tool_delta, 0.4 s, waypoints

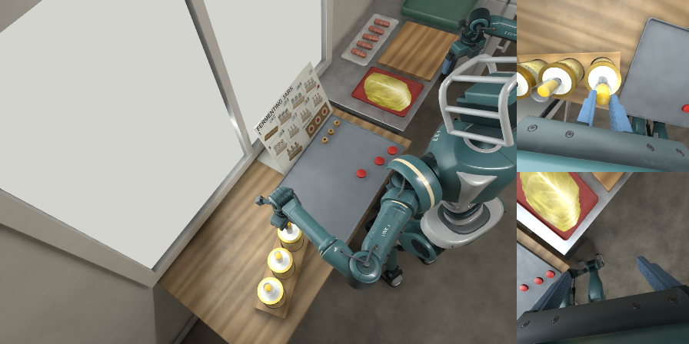R 617 1115 1030, 0 100 0, 94 0 34, 110. L -88 1157 431, 0 100 0, 57 0 82, 22. Base. Camera 1400, -14 87 48, 99 16 0

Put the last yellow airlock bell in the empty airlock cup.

L500500512500500500494
